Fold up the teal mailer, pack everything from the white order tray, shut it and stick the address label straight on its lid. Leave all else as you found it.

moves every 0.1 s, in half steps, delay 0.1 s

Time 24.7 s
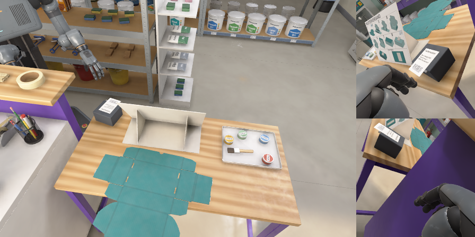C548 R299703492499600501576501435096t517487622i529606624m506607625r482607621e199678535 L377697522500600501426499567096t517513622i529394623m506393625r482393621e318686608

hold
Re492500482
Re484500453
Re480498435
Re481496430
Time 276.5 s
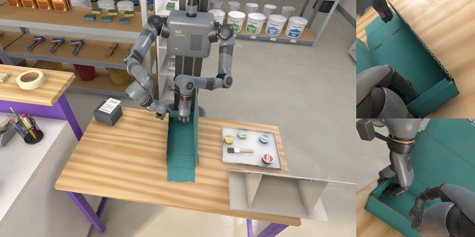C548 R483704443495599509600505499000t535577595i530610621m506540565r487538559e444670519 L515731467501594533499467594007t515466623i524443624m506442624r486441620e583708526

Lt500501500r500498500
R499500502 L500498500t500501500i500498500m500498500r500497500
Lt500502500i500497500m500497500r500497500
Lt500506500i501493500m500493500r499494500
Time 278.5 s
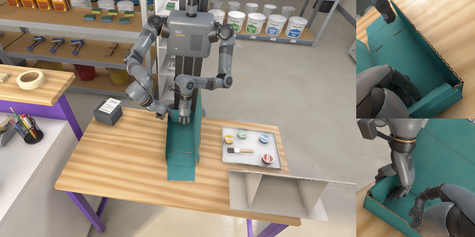C548 R483704443495599509600505499000t535577595i530610621m506540565r487538559e444670519 L515731467501594533500467594034t518475623i526426625m506423624r485423621e583708526

Li499508499m500505500r500502500
Lm500504500
Lt500494499i500507499m500503500r500502500
Lm500503500
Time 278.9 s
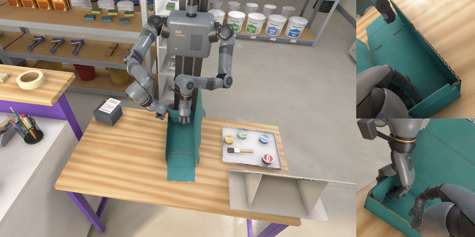C548 R483704443495599509600505499000t535577595i530610621m506540565r487538559e444670519 L515731467501594533499467594026t517472622i526430624m506428624r485425621e583708526

Lt500493499i500506499m500503500r500502500
Li500506499m500503500
Lt501492499i500506499r500502500
Lm500503499
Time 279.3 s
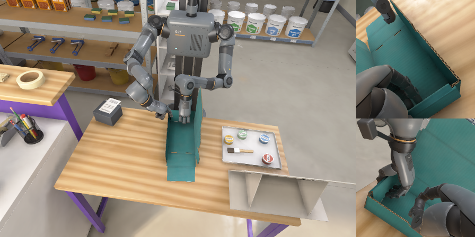C548 R483704443495599509600505499000t535577595i530610621m506540565r487538559e444670519 L515731467501594533499467594024t517471622i525432624m506430624r485427621e583708526

Li500507499m500504499r500502500
Lt500492498
Lm500504499r500502500
Lt500492498i500507499
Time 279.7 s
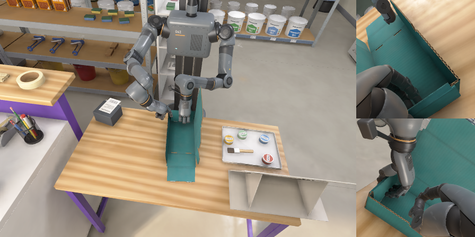C548 R483704443495599509600505499000t535577595i530610621m506540565r487538559e444670519 L515731467501594533499467594020t517469623i525433624m506432624r485429621e583708526

R497504505501500498500 Lr500502500
R488514521503500495500 Lt501492498
R480522534506502494500 L500500500t501491498i500506498m500503500r500502500
R475528539507502492500
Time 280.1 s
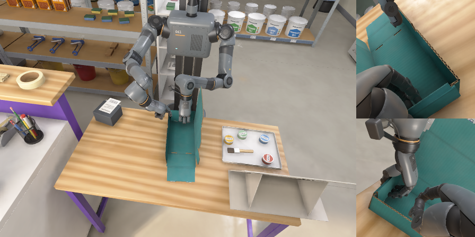C548 R481706446497599511600503499000t535577595i530610621m506540565r487538559e442672521 L515731467501594533499467594019t516469622i525434625m506433623r485431621e583708526

R475528539506502490500
R478528538508502491500e467524532 Li500506498m500503499r500502500
R480530537508500495500
R485534533508500498500
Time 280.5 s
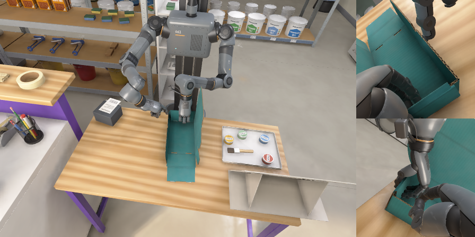C548 R476713455504599516600497498000t535577595i530610621m506540565r487538559e435679528 L515731467501594533499467594018t517468623i525435624m506433624r486433621e583708526

R490540529511500502500
R496546523512498507500 Lm500503499r500502499
R501542517511498509500
R502522508
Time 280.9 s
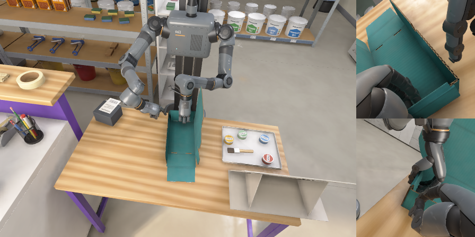C548 R474722461501597523600500498000t535577595i530610621m506540565r487538559e433683532 L515731467501594533500467594018t517468623i525435624m506433624r486434621e583708526

hold
hold
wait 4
R506498501
R512498500
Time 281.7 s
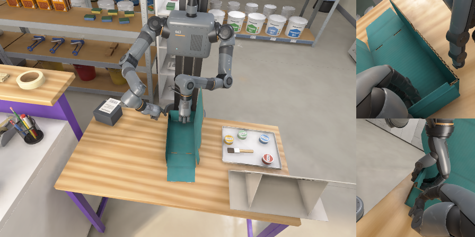C548 R475723461500597525600501498000t535577595i530610621m506540565r487538559e433683532 L515731467501594533500467594017t517468623i525435624m506433624r486435620e583708526

R513502498
R513502498
R512500500
R513500498
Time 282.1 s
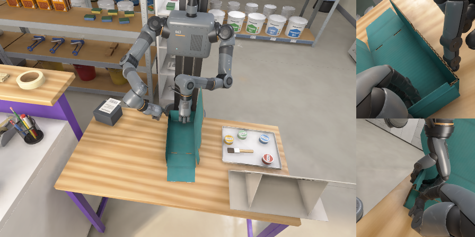C548 R477723461499597525600501498000t535577595i529609621m506540565r487538559e434684532 L515731467501594533500467594017t516468623i525435624m506434624r486435620e583708526

R510500499i500503499 Li500505499m500504498r500500501
hold
hold
Lm500503499r500502499
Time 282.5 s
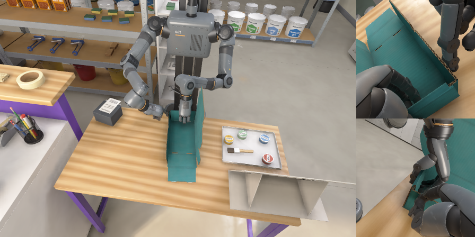C548 R478723461500597525600501498000t535577595i529607622m506540565r487538559e435684531 L515731467501594533499467594016t516468622i525436624m506435623r486434621e583708526

Ri501505498 Lt503488497i500506499m500504499r500503499
Lt504478493i499511497m500507498r500504499
Ri501506497 Lt505472489i499515495m500508497
Lt505472489i499515495m500509497r500504499
Ri501507497 Li499515495m500509497r500504499
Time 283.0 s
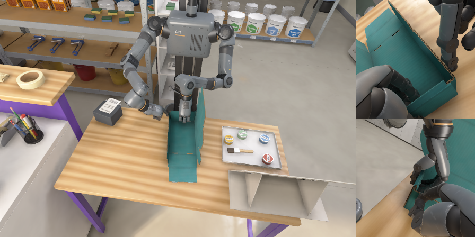C548 R478723461500597525600501498000t535577595i529607621m506540565r487538559e435684531 L515731467501594533499467594010t516464622i525438624m506437623r486437620e583708526

Ri501507497 Li499515495
Li499516494m500509496
Ri501507497 Lt506475489m500509497r500503499
Lt506474489
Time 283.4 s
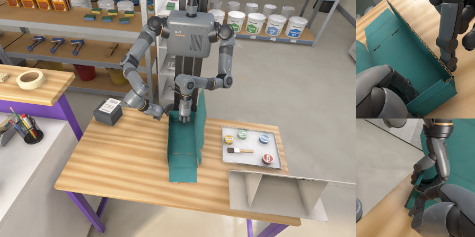C548 R478723461500597525600501498000t535577595i529609621m506540565r487538559e435684531 L515731467501594533499467594008t515463622i525440624m506438623r486439620e583708526

hold
hold
R509500501
R513498501
R515498502
